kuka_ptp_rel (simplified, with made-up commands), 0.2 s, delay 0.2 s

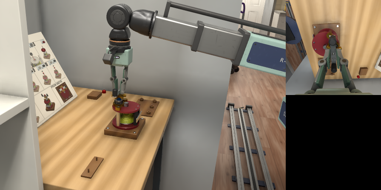R joints 1 101 105 105 0 -100 -83, 710 -14 145, 0 0 -100, 99 -14 0, 13. Torso joints 620. Base. Camera 557 847 466, 8 -93 -36, -99 -10 4

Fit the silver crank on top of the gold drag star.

PTP_REL {A1 0.03, A2 -0.11, A3 0.3, A4 0.3, A5 0.00, A6 0.10, A7 -0.03}
GRIP(9.1)
